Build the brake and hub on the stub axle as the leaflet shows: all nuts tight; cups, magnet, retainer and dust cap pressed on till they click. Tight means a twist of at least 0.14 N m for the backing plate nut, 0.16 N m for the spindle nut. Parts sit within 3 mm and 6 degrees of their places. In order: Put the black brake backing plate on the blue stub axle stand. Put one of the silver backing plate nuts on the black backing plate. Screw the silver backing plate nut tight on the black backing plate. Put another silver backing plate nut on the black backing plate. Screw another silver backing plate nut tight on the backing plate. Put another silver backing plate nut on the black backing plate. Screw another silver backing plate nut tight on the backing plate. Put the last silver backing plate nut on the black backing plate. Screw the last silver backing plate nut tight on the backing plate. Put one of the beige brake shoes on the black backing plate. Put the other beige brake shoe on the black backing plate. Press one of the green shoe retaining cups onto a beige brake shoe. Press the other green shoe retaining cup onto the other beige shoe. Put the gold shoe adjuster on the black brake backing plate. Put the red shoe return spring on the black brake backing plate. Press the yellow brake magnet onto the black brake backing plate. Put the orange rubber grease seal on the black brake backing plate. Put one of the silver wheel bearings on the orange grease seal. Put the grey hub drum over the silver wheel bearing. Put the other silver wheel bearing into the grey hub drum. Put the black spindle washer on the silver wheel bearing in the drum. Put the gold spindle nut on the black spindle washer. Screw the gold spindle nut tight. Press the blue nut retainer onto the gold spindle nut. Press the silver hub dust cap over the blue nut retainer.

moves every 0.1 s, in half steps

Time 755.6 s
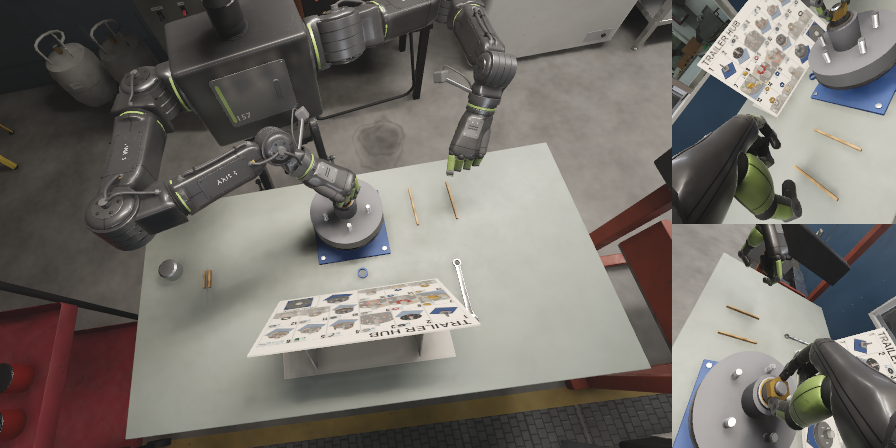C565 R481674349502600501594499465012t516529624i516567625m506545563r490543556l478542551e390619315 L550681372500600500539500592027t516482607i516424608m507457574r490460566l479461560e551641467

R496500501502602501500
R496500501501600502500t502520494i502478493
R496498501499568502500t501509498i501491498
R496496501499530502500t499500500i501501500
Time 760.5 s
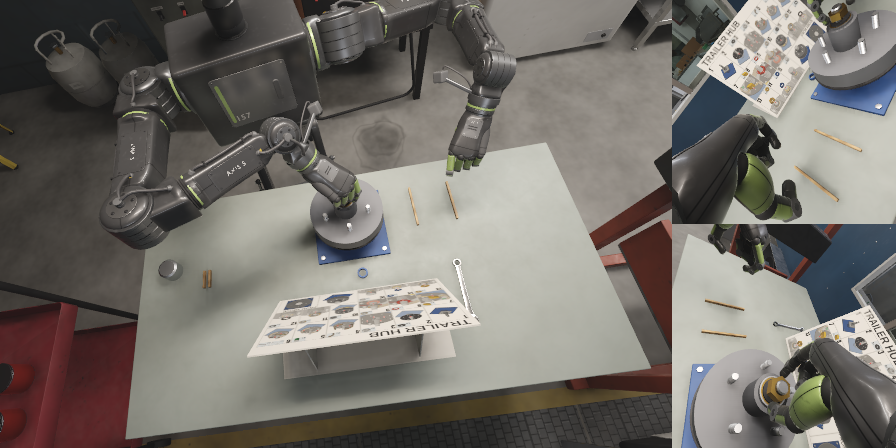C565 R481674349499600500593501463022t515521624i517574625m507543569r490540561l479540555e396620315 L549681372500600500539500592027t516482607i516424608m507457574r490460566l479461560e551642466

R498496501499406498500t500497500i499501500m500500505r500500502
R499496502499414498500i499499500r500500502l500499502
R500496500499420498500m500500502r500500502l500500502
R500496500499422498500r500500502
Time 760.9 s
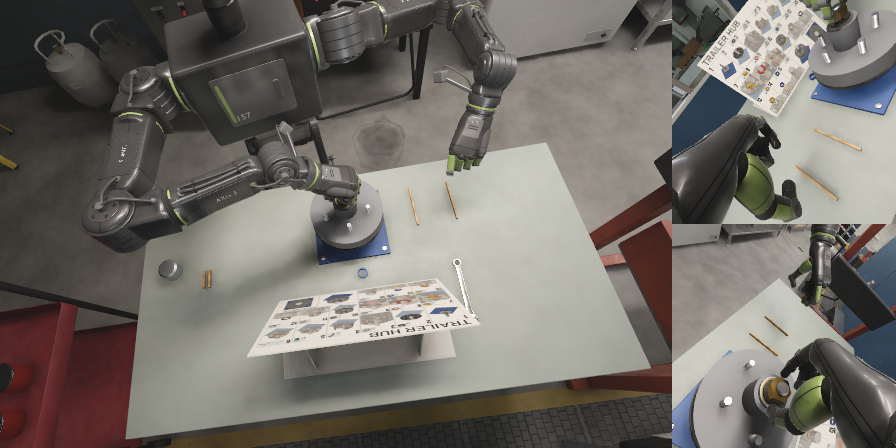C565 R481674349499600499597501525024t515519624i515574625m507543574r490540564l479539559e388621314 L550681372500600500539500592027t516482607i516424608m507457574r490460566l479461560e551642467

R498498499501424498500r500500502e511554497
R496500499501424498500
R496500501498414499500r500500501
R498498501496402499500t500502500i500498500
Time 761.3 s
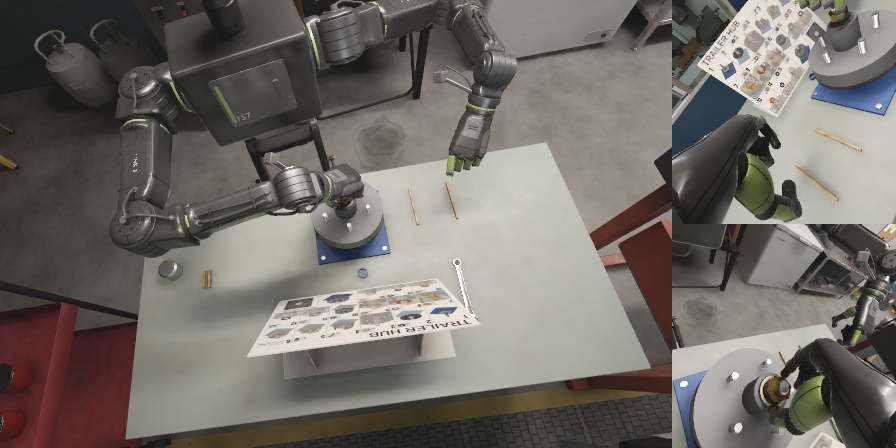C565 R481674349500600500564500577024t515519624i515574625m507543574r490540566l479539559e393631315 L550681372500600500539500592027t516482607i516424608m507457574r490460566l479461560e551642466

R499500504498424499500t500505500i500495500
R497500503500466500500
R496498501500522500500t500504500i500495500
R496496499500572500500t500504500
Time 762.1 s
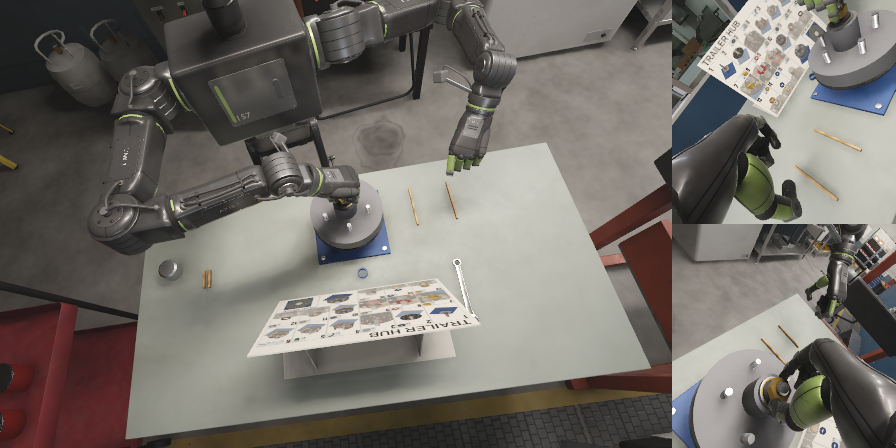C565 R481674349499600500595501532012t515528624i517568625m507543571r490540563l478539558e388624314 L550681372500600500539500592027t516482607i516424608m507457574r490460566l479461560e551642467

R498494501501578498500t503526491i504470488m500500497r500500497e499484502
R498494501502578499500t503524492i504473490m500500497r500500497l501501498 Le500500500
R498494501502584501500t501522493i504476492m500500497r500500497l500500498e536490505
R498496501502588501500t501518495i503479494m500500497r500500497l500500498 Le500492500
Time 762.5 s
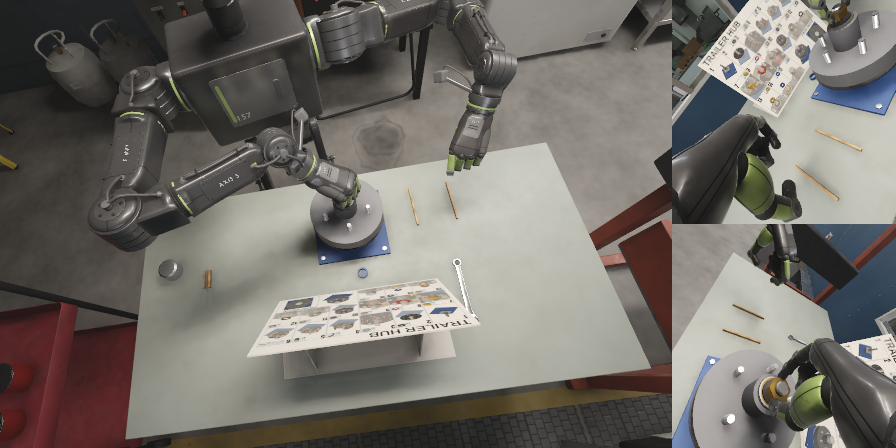C565 R481674349500600500596500472013t515527624i517568625m507543568r490540560l479540555e391621315 L550681372500600500539500592027t516482607i516424608m507457574r490460566l479461560e551642466

R497498503502596501500t502516495i500481494m500500497l500500498
R498498501502606501500t501512497i501485496m500500497r500501498l500501498
R498498501500586500500t500506499i500492498m500500499r500500499l500500499
R498498501500542500500t500501500i501500500m500500502r500500501l500500501
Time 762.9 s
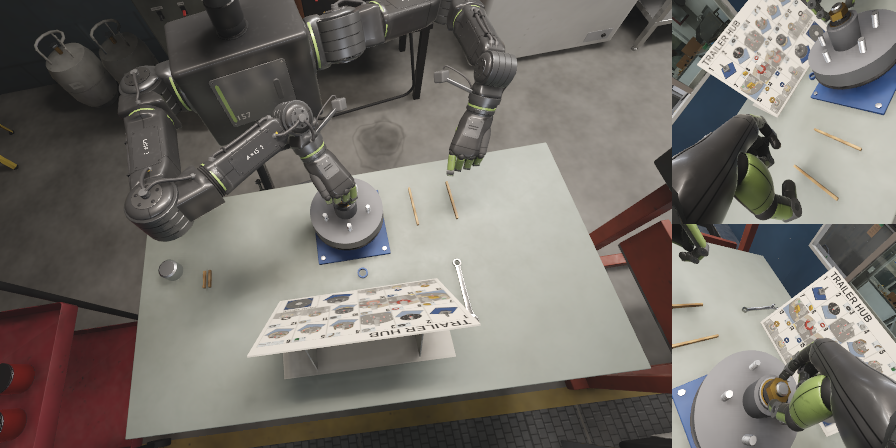C565 R481674349500600500560499420015t515526624i516568626m507543565r491540558l478540553e406620318 L550681372500600500539500592027t516482607i516424608m507457574r490460566l479461560e551642466

Rt500499500i500502500
Rt501497500i501504500
R496498501500498500500t501494500i500506500m500500502r500500502l500500502
Rt500494500i499506500m500500504
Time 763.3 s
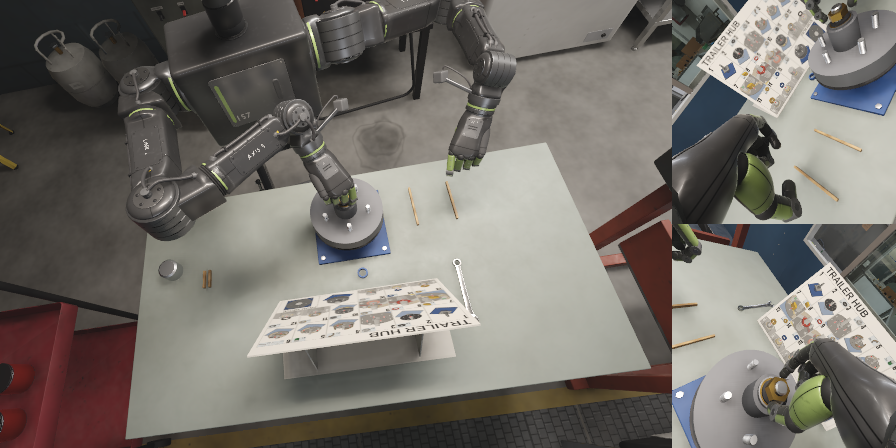C565 R481674349500600500559500419022t515521624i517574626m507543568r491540560l478540555e407620319 L549681372500600500539500592027t516482607i516424608m507457574r490460566l479461560e551642466

Rt500497500i499502500m500500505r500500502
R499498504500476500500m500500505r500500502l500500502
R497498503498436499500e448498486
R496498501498410499500r500500502
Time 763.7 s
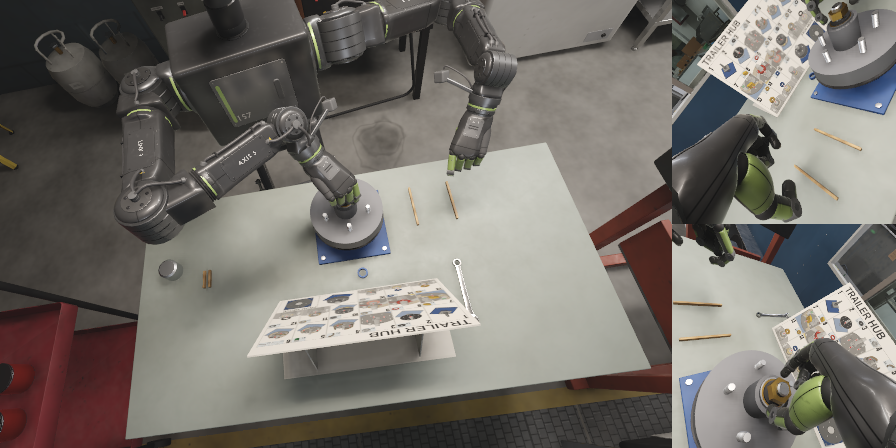C565 R481674349500600500581500441024t515519624i516575626m507543574r491540562l478540557e402620317 L550681372500600500539500592027t516482607i516424608m507457574r490460566l479461560e551642466

R494496500498402499500r500500502l500500502e422506483
R496496501499404498500r500500502e440494492
R498498499499412498500r499500503l501499502 Le500498500
R500498500499420498500
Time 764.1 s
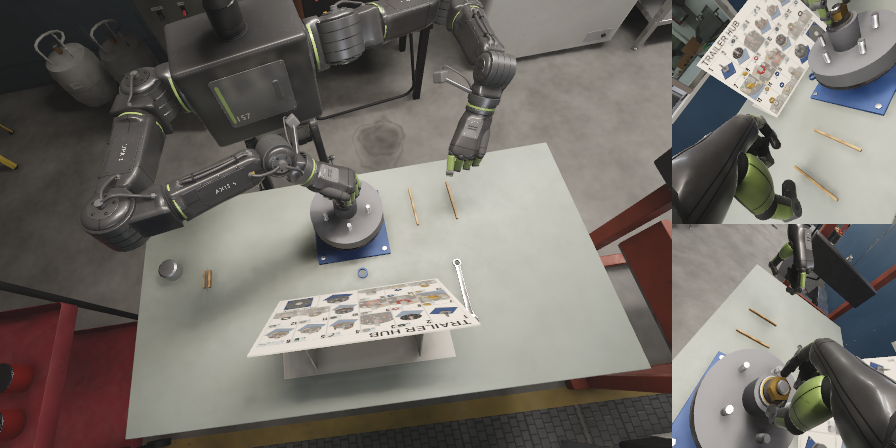C565 R481674349499600499600501505024t515519624i516574626m507543574r490540565l479539559e389619314 L550681372500600500539500592027t516482607i516424608m507457574r490460566l479461560e551643466

R500496500499422498500
R498500499499424498500e509544498
R498498499498424499500e519570499
R496500501498418499500
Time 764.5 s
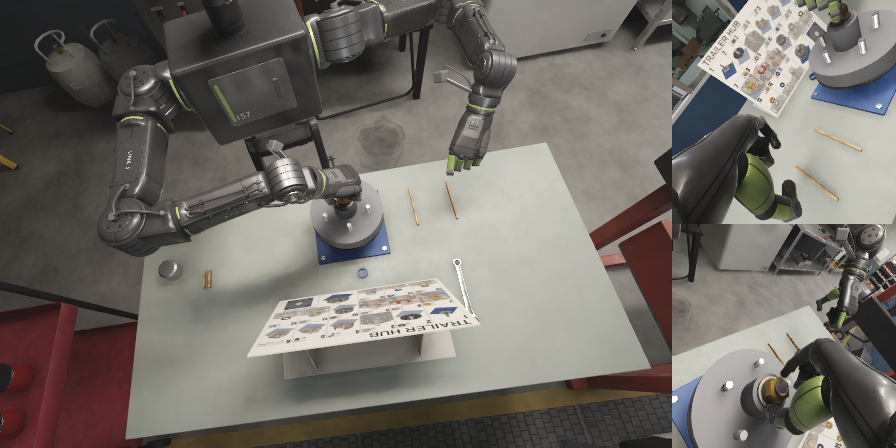C565 R481674349500600500581500559024t515520624i516574626m507543574r490540566l479539560e389628314 L550681372500600500539500592027t516482607i516424608m507457574r490460566l479461560e551641467

R495502503498406499500
R497500503498412499500t500505500i500495500
R499498504500448500500
R498498501500498500500i499495500
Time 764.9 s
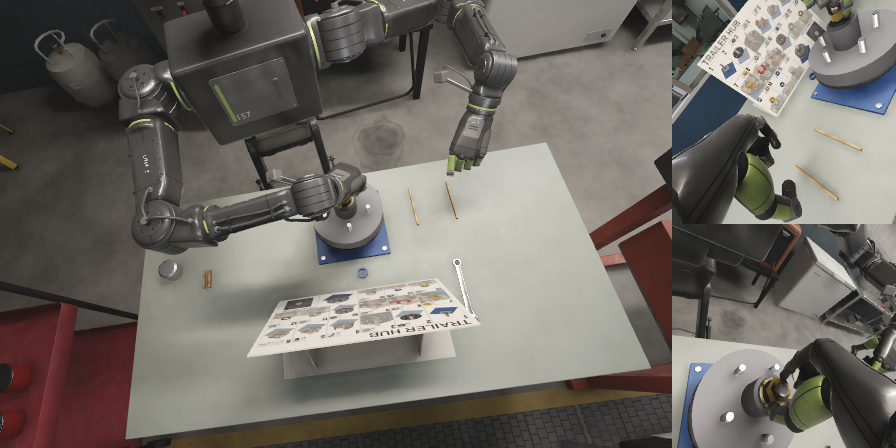C565 R481674350500600501544499590018t515523624i516570626m507543574r490540566l479539560e400635316 L550681372500600500539500592027t516482607i516424608m507457574r490460566l479461560e551641467

R496498499500552500500t499504500i499496500
R496496501500588500500t501510498i501490497r500501499l500500499e441462486
R496496501500592500500t502521494i503477493m500500497r500500497l500500497e447444488
R497496503502584499500t503529489i505467487l501500497
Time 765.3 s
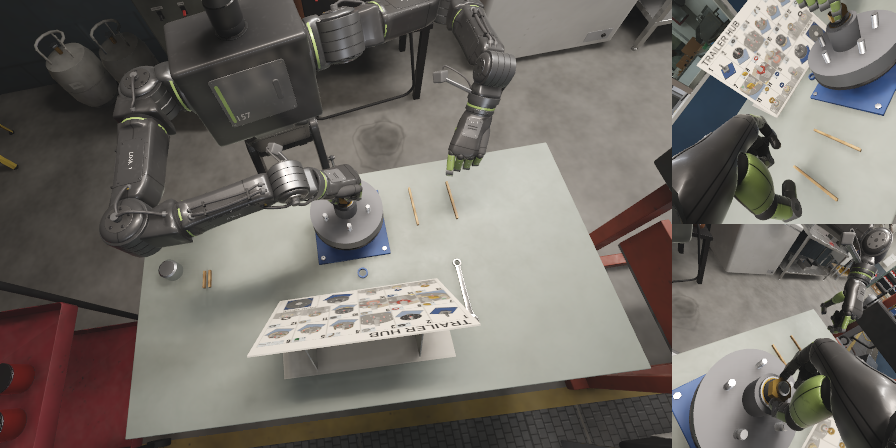C565 R481674350499600500586501551012t515528624i515568625m507543572r490540564l478539558e390628314 L549681372500600500539500592027t516482607i516424608m507457574r490460566l479461560e551642467

R499494502502580499500t503527489i505467486m500500497r500500497
R498494501501578498500t504527490i503469487m500500497r500500497l501501498e494476500
R498494501501578498500t507526491i501472489m500500497l501500498
R498494501502580501500t508524492i499474490m500500497r500500497l500500498
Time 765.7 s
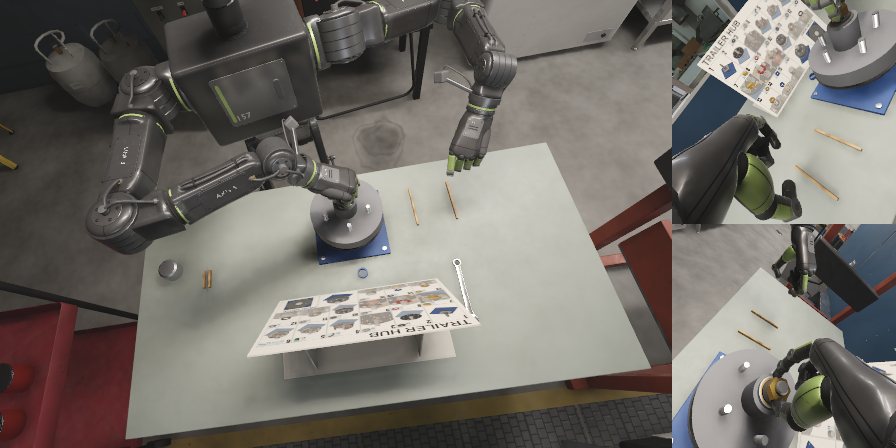C565 R481674349500600500600500494008t509530623i530563625m507543568r490540561l479540555e388623314 L550681372500600500539500592027t516482607i516424608m507457574r490460566l479461560e551642467

R496496505502586501500t510521493i493476490m500500497r500501497l500500498
R498496506500594500500t514522492i491475489m500500497l500500498
R498496499502604501500t512519494i500478492m500500497r500501497l500501498
R496496501502598501500t505512497i501487496r500500499e591488525
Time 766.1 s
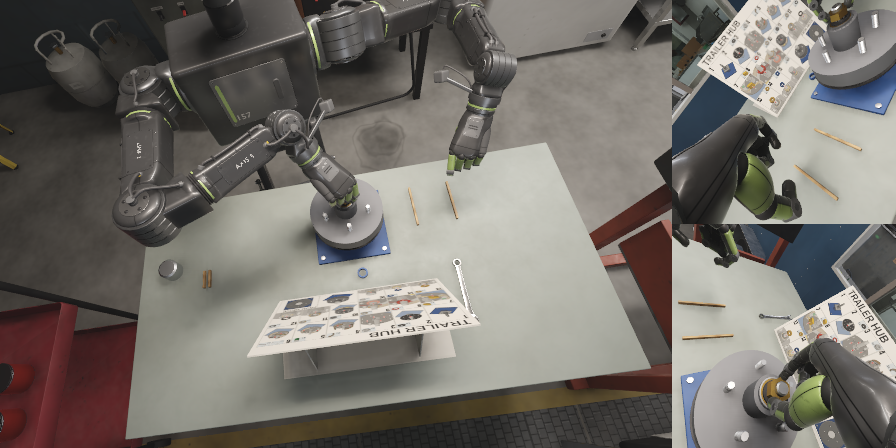C565 R481674349501600501571500430012t518528624i516567625m507543565r490541558l478540553e401621316 L550681372500600500539500592027t516482607i516424608m507457574r490460566l479461560e551642467

R497496503500558500500t498504499i501496499m500500501r500500501l500500501
R497496503498508501500t495500499i501501500m500500502
R497498503498454501500t496498499i501503500r500500501
R496498501498416501500t497495500i500505500m500500501r500500501
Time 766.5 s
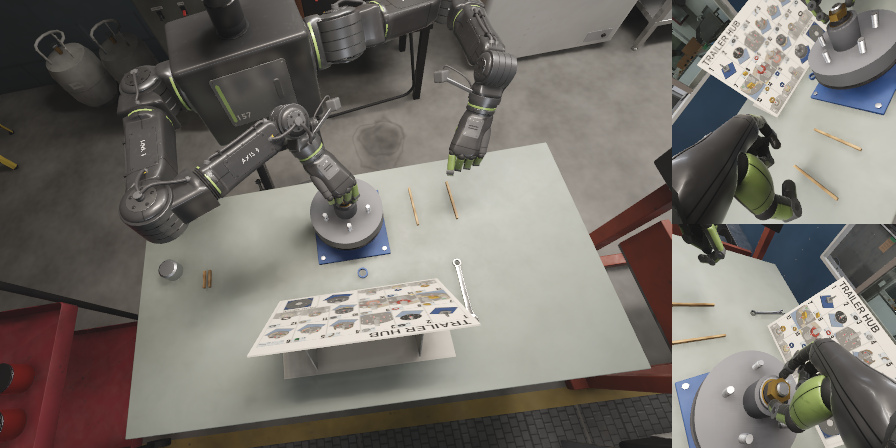C565 R481674349500600499576500435017t515525623i517571626m507543566r490540559l478540554e404620317 L550681372500600500539500592027t516482607i516424608m507457574r490460566l479461560e551642466

R494498500498402499500t499492500i499506500m500500504r500500502l500500502e420506482
R496498501498402499500t500493501i499505500m500500506r500499503l500500503e429492487
R498498501498408499500t501497501i499501500m500500506r500499503l500500503
R499498502501416498500i499498500r500500502
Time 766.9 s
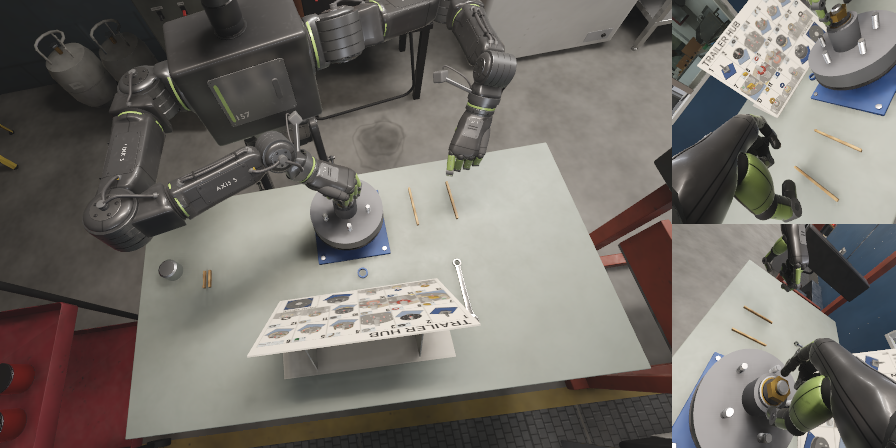C565 R481674349499600499600501499026t514518625i516576626m507543572r490539562l478540557e390620314 L550681372500600500539500592027t516482607i516424608m507457574r490460566l479461560e551641467

R500498500501422498500i499498500m499500502r500500502l500500502
R498496499499424498500r500500502
R498498499499424498500r500500502l501500501e517554499
R498500501500422500500t500501500r500501502l501499501e530572503
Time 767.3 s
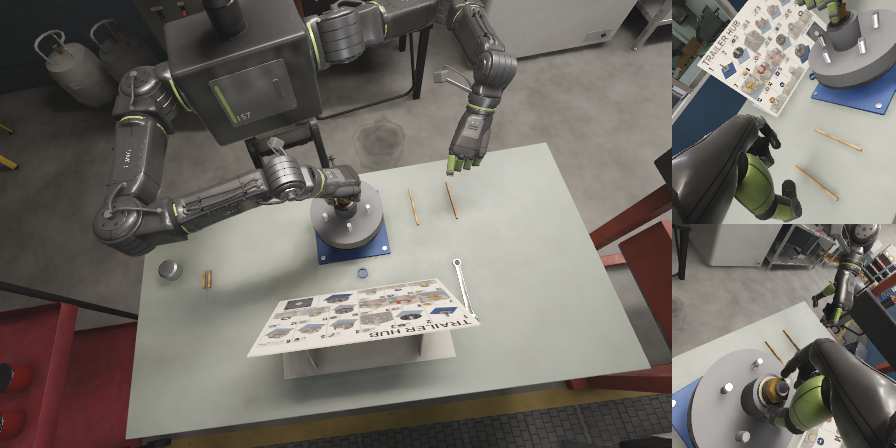C565 R481674349500600500584500554024t515519625i515574626m506543574r490540565l478540558e389626314 L550681372500600500539500592027t516482607i516424608m507457574r490460566l479461560e551642467

R496502501499410502500
R498500501498404499500t500506500i500494500
R497500503499432498500
Rt500506500i500494500
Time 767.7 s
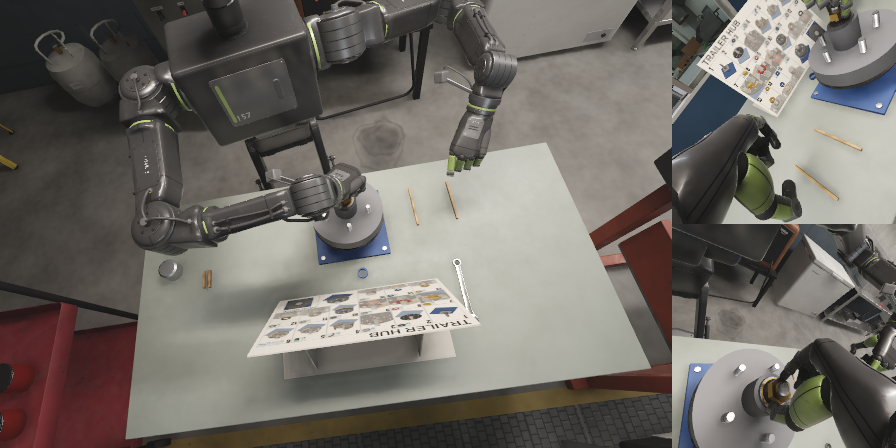C565 R481674350501600500543499590017t515524625i515570626m506543574r490540566l479539559e399635316 L550681372500600500539500592027t516482607i516424608m507457574r490460566l479461560e551642467

R496498501499532502500t500505499i500495499
R496498499499580502500t501514496i501486496m500500498r500500498l500500498e445474488
R496496501501592498500t502514496i502485496m501500497r500500497l501500497e443446487
R498494501501586496500t502514496i502483495m501500497
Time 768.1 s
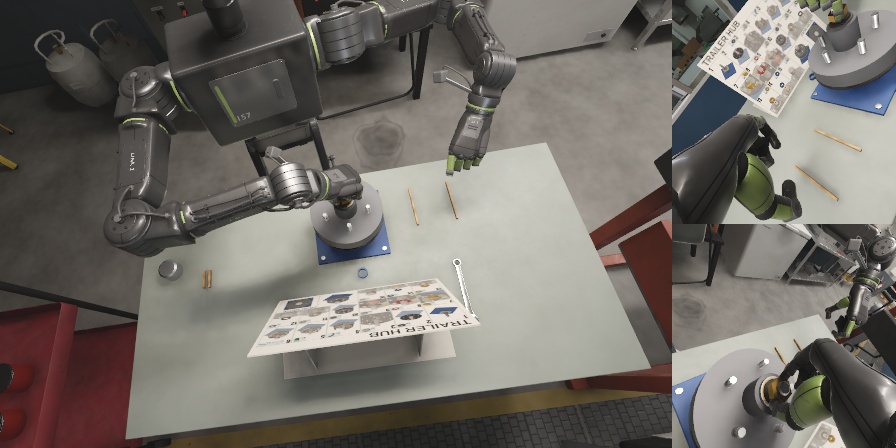C565 R481674349500600500583500556012t514528624i515568625m506543571r490540564l479539557e391630314 L549681372500600500539500592027t516482607i516424608m507457574r490460566l479461560e551642467

R499494502502582499500t502515496i503481494m500500497r500500497l501501497
R499494502502580499500t502514496m500500497r500500497e491464502
R498494501502578499500i502483495m500500497l500500498e504490501 Le499494502
R498494501500578500500t502513497i502485496m500500497r500500497l500500498
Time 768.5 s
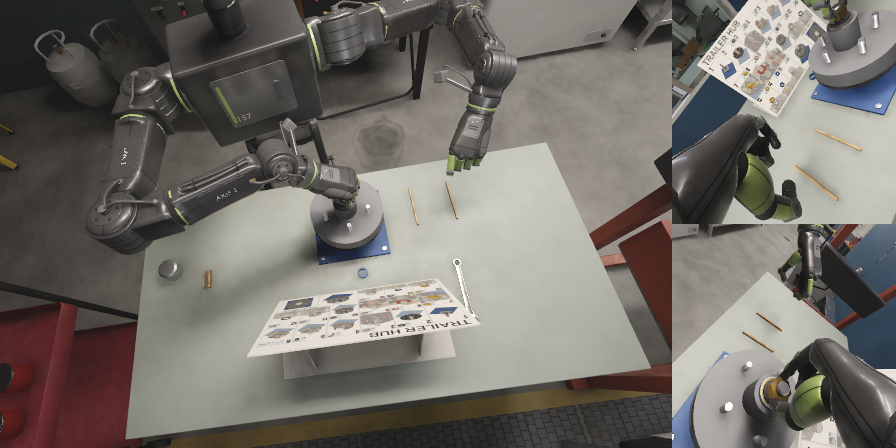C565 R481674349499600500600501500012t514528624i515568625m507543568r490540561l479540554e388623314 L550681372500600500539500592027t516482607i516424608m507457574r490460566l479461560e551643466

R498494501500586500500
R498496501502594501500t502512497i502486496m500500497r500501497l500501498
R498496501502602501500t501511497
R498496501502606501500t501509498i501489497
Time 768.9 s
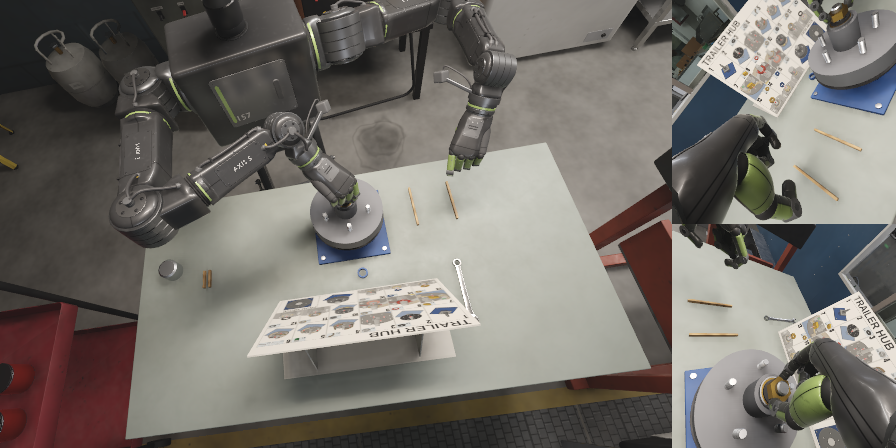C565 R481674349500600500576500435012t515528624i516568625m507543564r491541557l479541552e399621316 L550681372500600500539500592027t516482607i516424608m507457574r490460566l479461560e551642467

R498496501500574500500t500504499i500495499m500500501r500500501e571490521
Rt500499500i500501500r500499501l500499501
Rt500498500i500503500
Rt501496500i501505500
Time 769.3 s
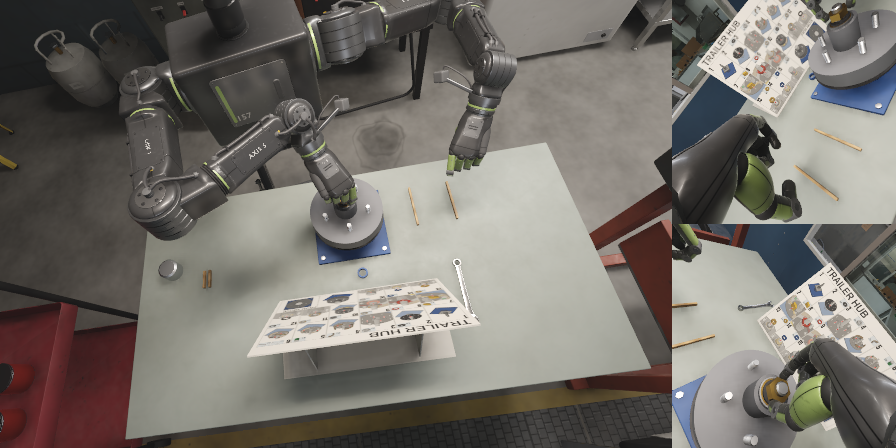C565 R481674349500600500559500419016t514525624i516570625m507543565r491540559l479540553e408620319 L550681372500600500539500592027t516482607i516424608m507457574r490460566l479461560e551642466

Rt501493500i500506500m500500504r500500502l500500502
Rt500495500i499503500m500500506r500499503l501499503
Rt500497500m500500506r499501504l500499505
Rm500500504r499501504
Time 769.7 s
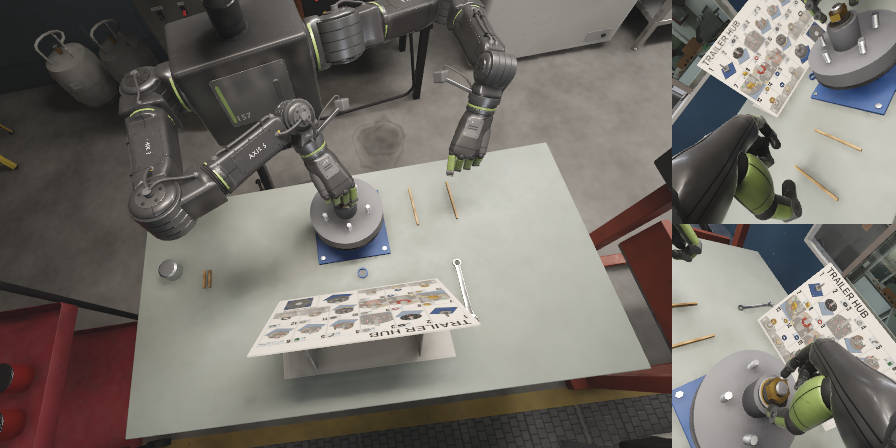C565 R481674349500600500559500419023t515520624i515574625m507543572r490540562l479539557e408620319 L550681372500600500539500592027t516482607i516424608m507457574r490460566l479461560e551642466

R497498503500484500500m500500503r500501503l500501503
R495498503500444500500r500500502l501500502
R496498501499412498500r500500502e421506478
R494496498499402498500l500500501
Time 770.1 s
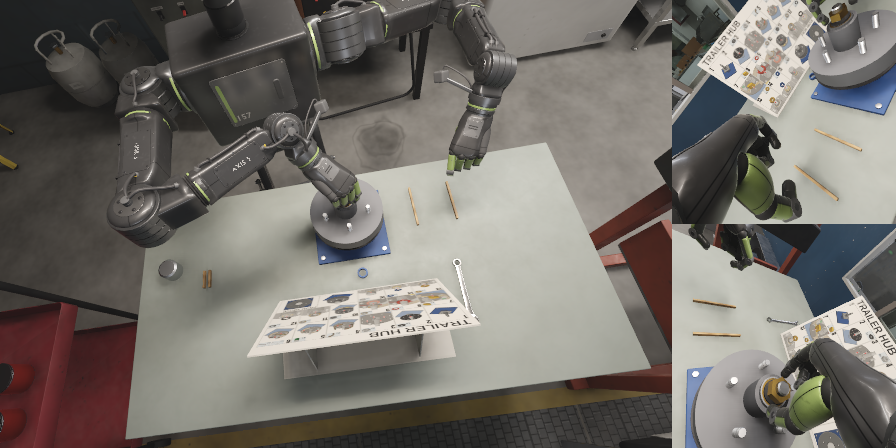C565 R481674349499600500588501453023t515520624i515574625m507543574r490540565l479539559e398621316 L550681372500600500539500592027t516482607i516424608m507457574r490460566l479461560e551642466

R496496499499402498500e436492491
R498498501499410498500
R499496502499418498500
R500496500499422498500
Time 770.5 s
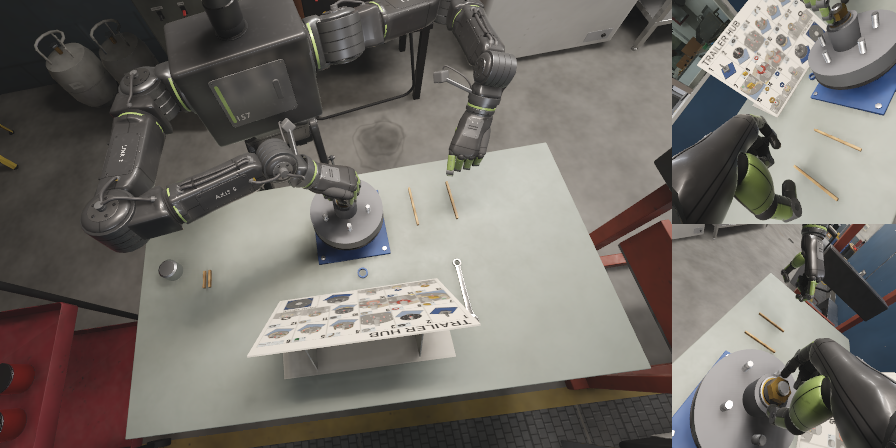C565 R481674349499600500598501517024t515520624i515574625m507543574r490540566l478539560e388620314 L550681372500600500539500592027t516482607i516424608m507457574r490460566l479461560e551642467

R499498498499424498500
R496498499499424498500e521558500
R496500501498420499500e534572504
R496502501498410501500
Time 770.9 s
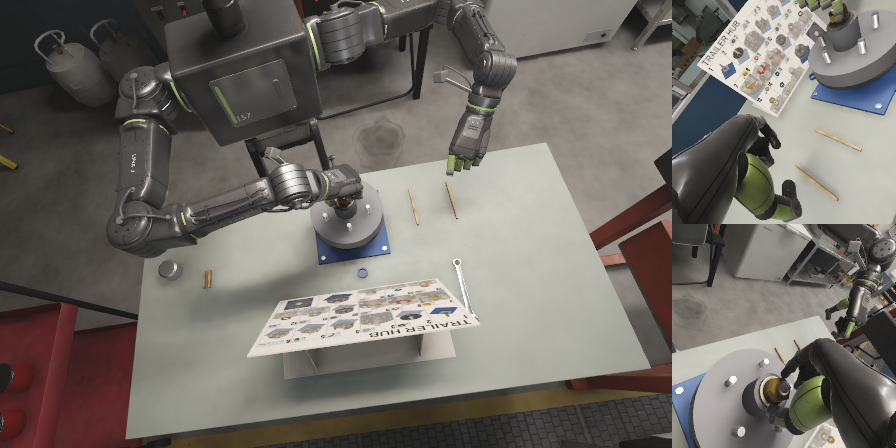C565 R481674349500600500572500569024t515520624i515574625m507543574r490540566l478539560e391631314 L550681372500600500539500592027t516482607i516424608m507457574r490460566l479461560e551642467

R498500501498408499500t500505500i500495500
R499500504500438500500
R499498504500486500500t500505500i500495500
R496498501498544499500t500504500i500496500
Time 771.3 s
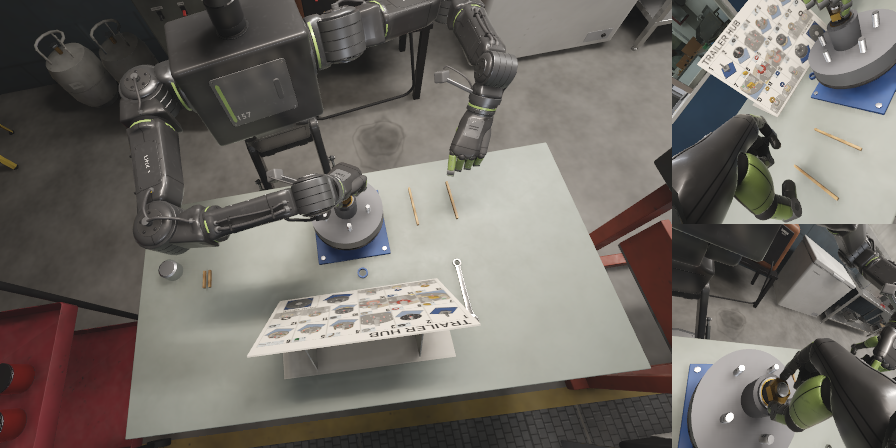C565 R482674350500600500548500588016t515524624i515569625m507543574r490540566l478539560e400635316 L550681372500600500539500592027t516482607i516424608m507457574r490460566l479461560e551641467

R494496498500584500500t501512497i501488497m500500499r500500499l500500499e438466485
R496494501501592498500t503525492i504475491m500500497r500500497l501500497e443442487
R498496501501586498500t504531488i506467486
R498494501502580499500t503525491i504470488m500500497r500500497l501501497
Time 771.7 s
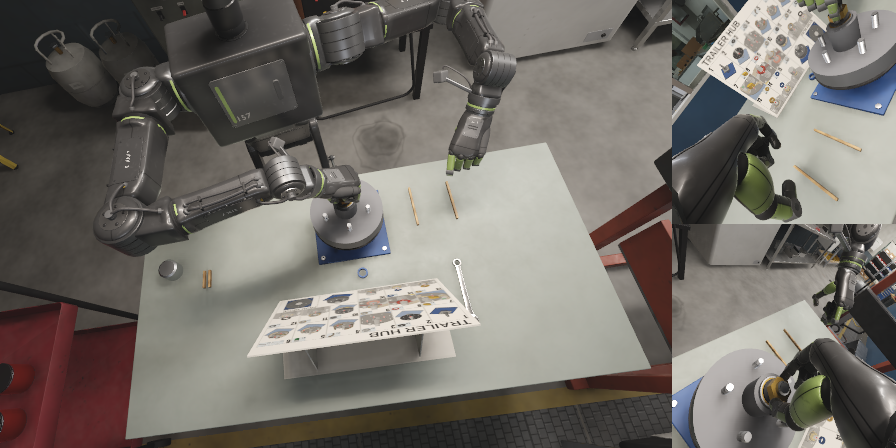C565 R481674349499600500592501540012t515528624i515568625m507543571r490540563l479539557e389626314 L550681372500600500539500592027t516482607i516424608m507457574r490460566l479461560e551642467

R498494501502578499500i505472490m500500497r500500497l501501497e490476499
R498494501502578499500t502523493i504474491m500500497 Le500498500
R497494503501582498500t504520494i501476492m500500497r500500497l500500498
R497494503500588500500t504517495i501479493m500500497l500500498
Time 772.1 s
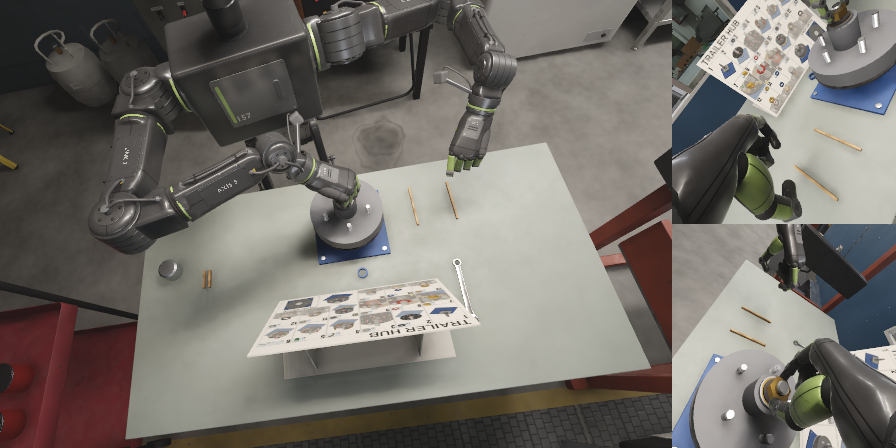C565 R481674349500600500598500481012t515528624i515568625m507543567r490540560l479540554e389623314 L550681372500600500539500592027t516482607i516424608m507457574r490460566l479461560e551642467

R499496502502596501500t502513496i503483495m500500497r500501497l500500498
R499496502502604501500t501509498i502486497m500500497l500501498
R498496501500602500500t501506499i501491498
R498496501500564500500t500503499i499497499m500500501r500500501l500500501
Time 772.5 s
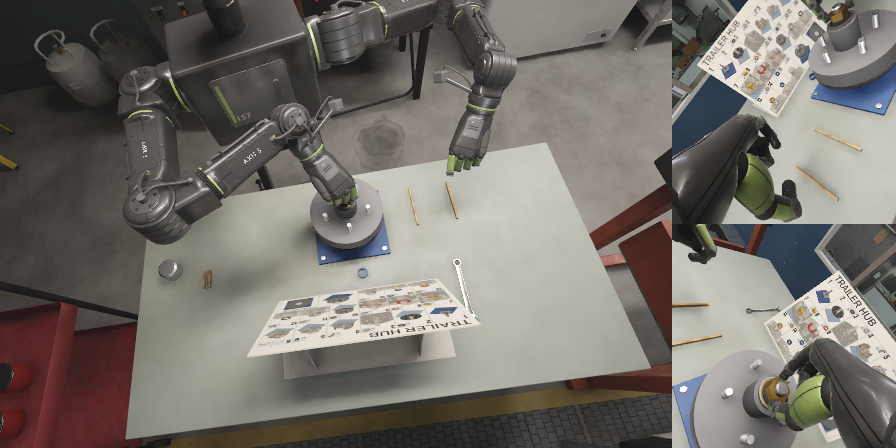C565 R481674349501600500562500421014t515526624i516568626m507543564r490541557l479541552e405621318 L550681372500600500539500592027t516482607i516424608m507457574r490460566l479461560e551642467

R497496503499514502500t500501500i499502500m500500502
R495496503498460501500t501498500i500504500r500499501e469492491
R496496501498418499500t501496500i501505500
R496498501498402499500t500493500i500505500m500500504r500500502l500500502
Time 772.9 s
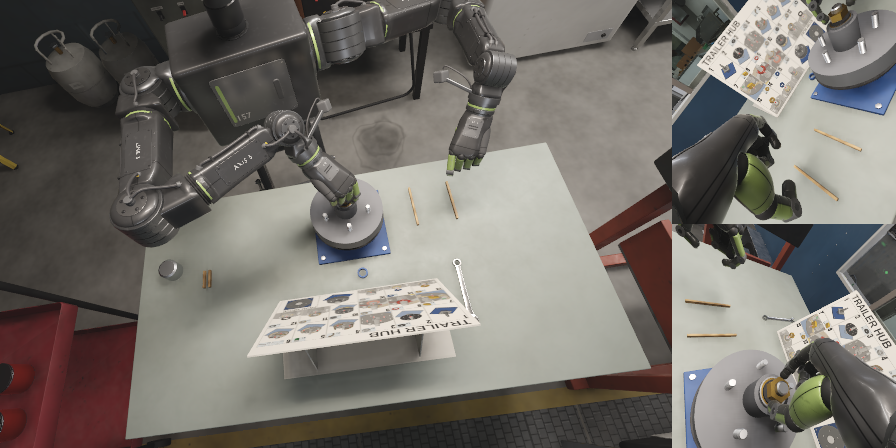C565 R481674349499600500586501448019t516523624i516573626m507543566r490540559l478540553e400621316 L550681372500600500539500592027t516482607i516424608m507457574r490460566l479461560e551642466

R496498501498400499500t500495500i500502500m500500506r500500504l500500503e429498487
R498498501499406498500m500500506l500500503
R500496500499416498500l500500503
R500500500499422498500m499500502r500500502
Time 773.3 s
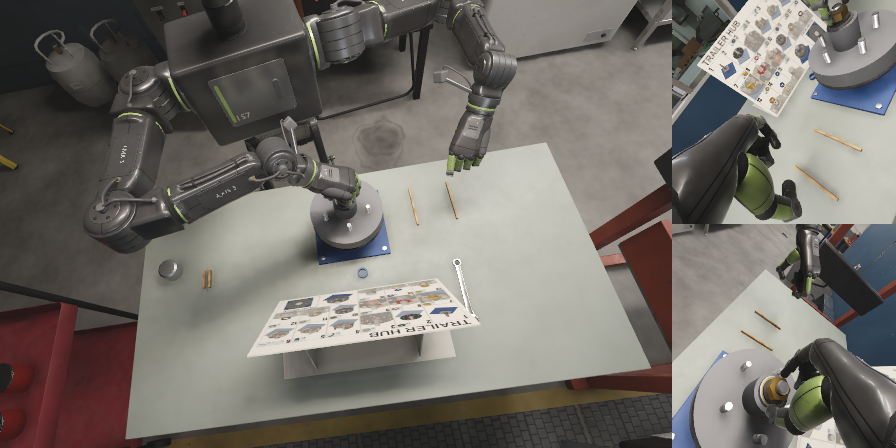C565 R481674349499600499599501513024t515519624i515574626m507543573r490540563l478540557e388621314 L550681372500600500539500592027t516482607i516424608m507457574r490460566l479461560e551642467

R500498500499422498500r500500502
R498498499499422498500r500500502l500500501e515548498
R496498501498420499500m500501501r500500502e534564504
R495502503498410501500l501499501
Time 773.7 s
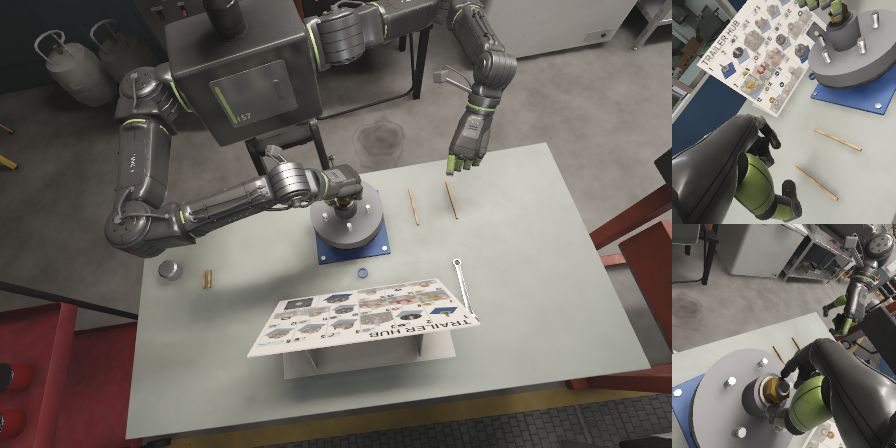C565 R481674349500600500575501566024t515519624i515574626m506543574r490540565l478540559e391631314 L550681372500600500539500592027t516482607i516424608m507457574r490460566l479461560e551642467

R498500501498404499500t500505500i500495500l501499501
R498500501500430500500
R497498503500474500500i499495500
R496498501500532500500t499504500i499496500
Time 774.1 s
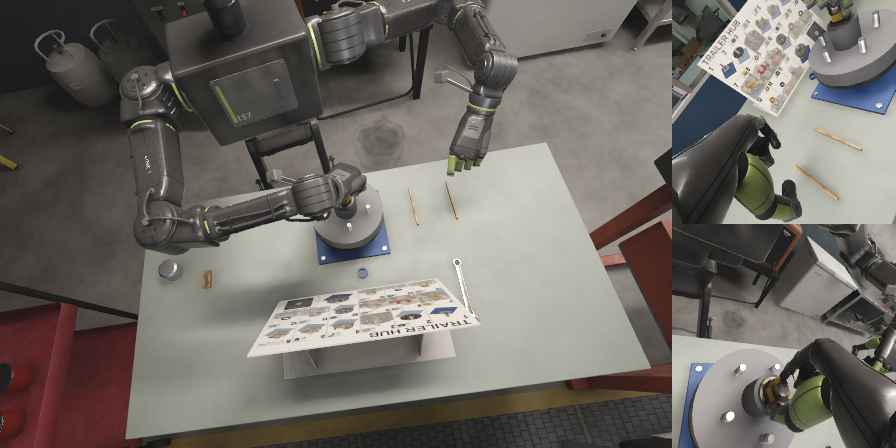C565 R481674350500600500546500589018t515524624i515570626m506544574r490540566l479539559e400636316 L550681372500600500539500592027t516482607i516424608m507457574r490460566l479461560e551642467

R496498499500580500500t500505499i500493498e443474487
R496496501501594498500t502522494i503477493m500500498r500500498l500500498e441446486
R498496501501586498500t504534486i506464484m500500497r500500497 Le500500500
R499494502502580499500t504532487m500500497l501500497
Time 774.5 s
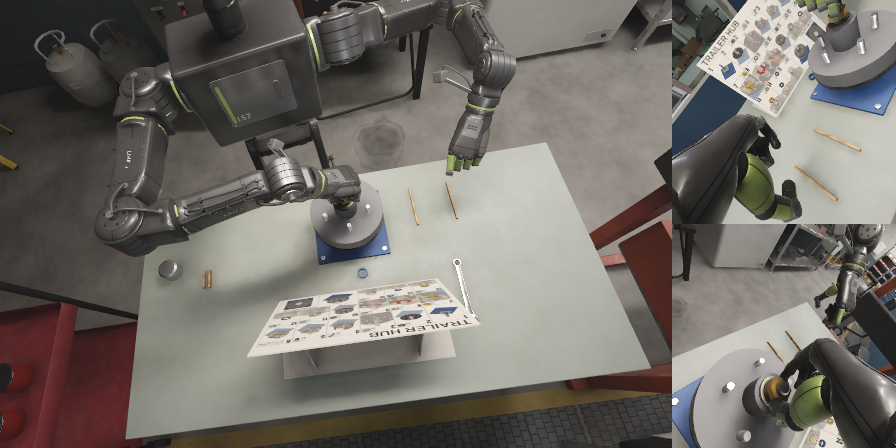C565 R481674349499600500590501543013t515528623i515569625m506544572r490540564l479539558e389627314 L550681372500600500539500592027t516482607i516424608m507457574r490460566l479461560e551643467

R499494502502578499500t504529489i506465486m500500497r500500497e488476498
R497494503502578499500t503528490i504469488m500500497r500500497l501501498e504500501 Le500502500
R497494503501580498500t502522493i503474491m500500497l500500498
R497496503500586500500t502520494i502477492m500500497r500500497l500500498
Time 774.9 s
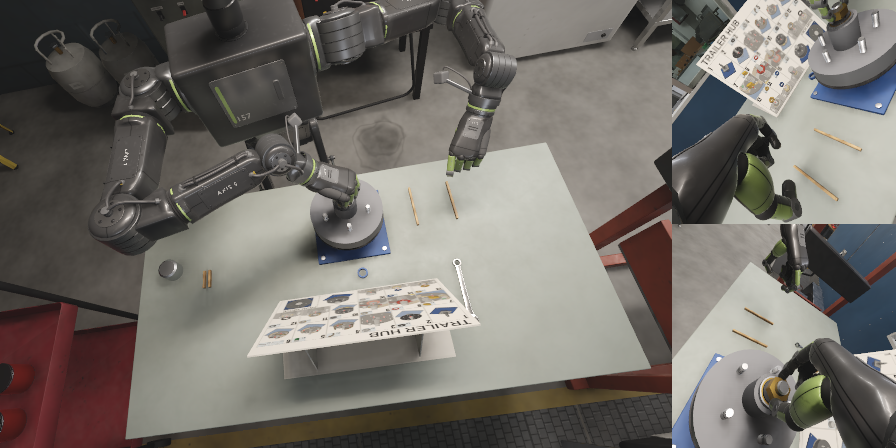C565 R481674349500600500599500485013t515528624i516568626m506544568r491540561l479540555e389624314 L550681372500600500539500592027t516482607i516424608m507457574r490460566l479461560e551642467

R499496504502594501500t503513497i500483495m500500497l500500498
R498496501502602501500t502509498i502487497m500500497r499500497l500501498
R498496501502606501500t501507499i501491498e597486525
R498496501499574502500t500503499i500496499m500500501r500501500
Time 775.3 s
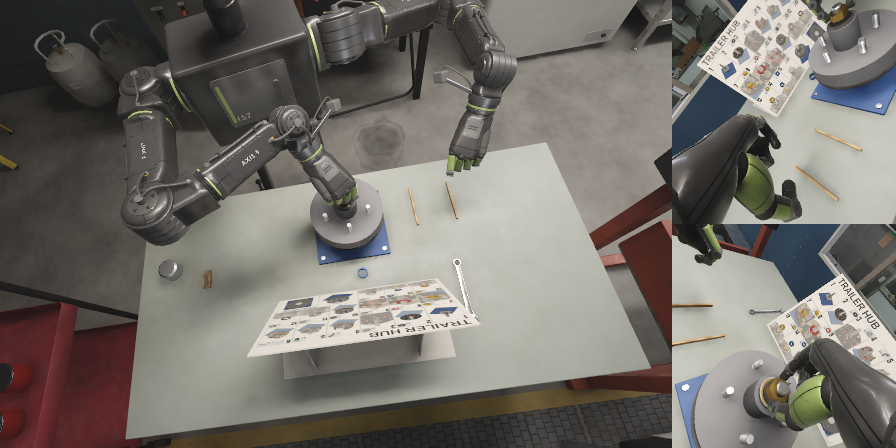C565 R481674349501600501563500423015t515526624i515568626m506544565r490540558l479540553e404622317 L550681372500600500539500592027t516482607i516424608m507457574r490460566l479461560e551642467

Rt500501500i500501500r501500502l500499501
Rt500498500i500503500
Rt500496500i500504500
R496498501t500493500i500506500m500500502r500500502l500500502
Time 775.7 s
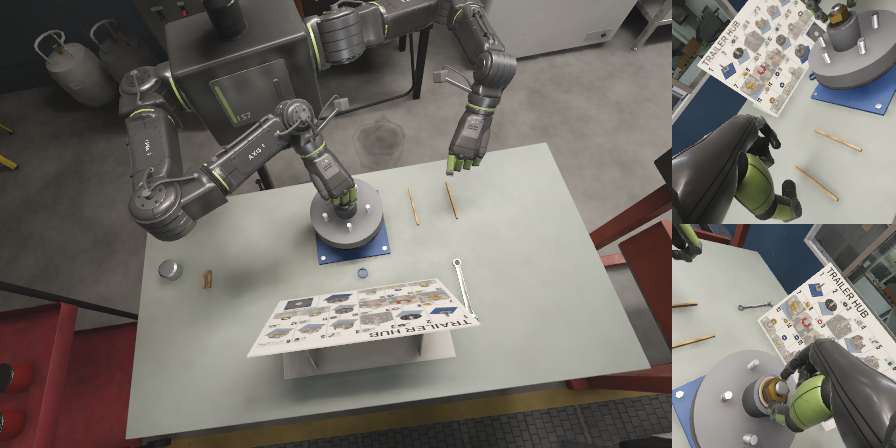C565 R481674349500600500559500419020t515523624i515572626m506544567r491540560l478539554e408621319 L549681372500600500539500592027t516482607i516424608m507457574r490460566l479461560e551642466

Rt500495500i500503500m500500505r499500503l500500504
R499500502500496500500t500498500m500500506r499500503
R499498502500466500500i500499500m500500505r499501503l501500504
R496498501498426499500r500500502l500500502
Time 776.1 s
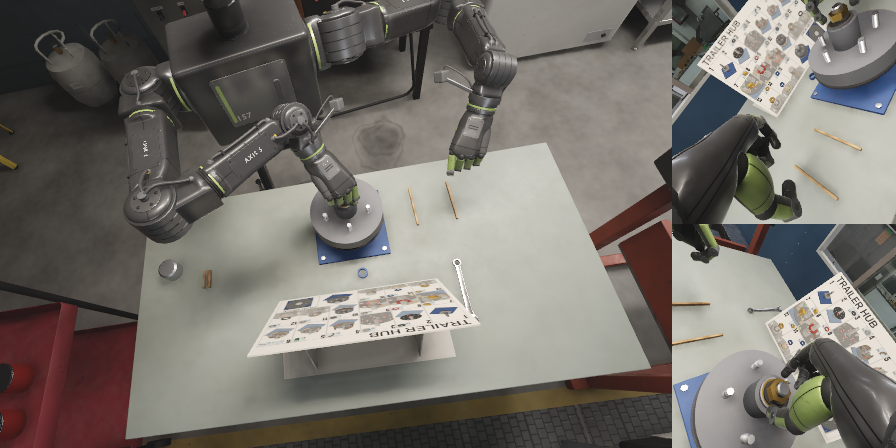C565 R482674349499600500572501431025t515519624i515575626m506544573r490540564l479539558e405621318 L550681372500600500539500592027t516482607i516424608m507457574r490460566l479461560e551642466

R494498500499404498500r500500502
R494498500499400498500m500500501r500500502l500500501e423498485
R496496501499406498500
R499496502499416498500
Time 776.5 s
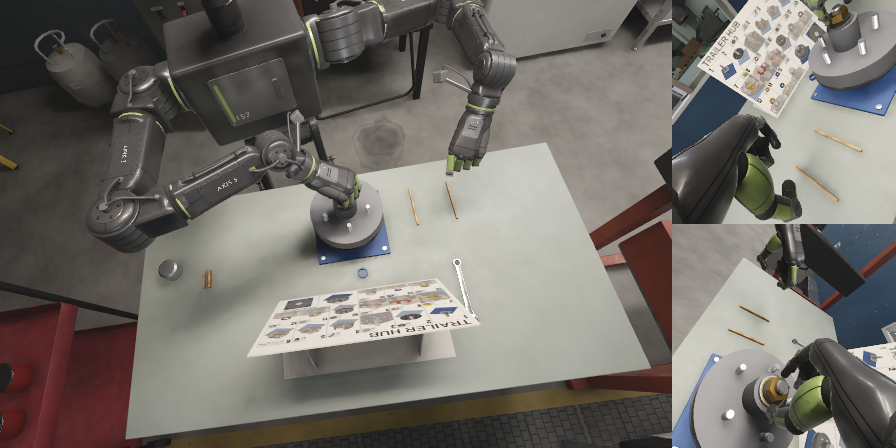C565 R481674349499600500600501495024t515519624i515575626m506543574r490540566l478539560e390621314 L549681372500600500539500592027t516482607i516424608m507457574r490460566l479461560e551641467

R499500502499422498500
R498498501499422498500
R498498499498422499500e511542499
R498498499498420499500e532562504
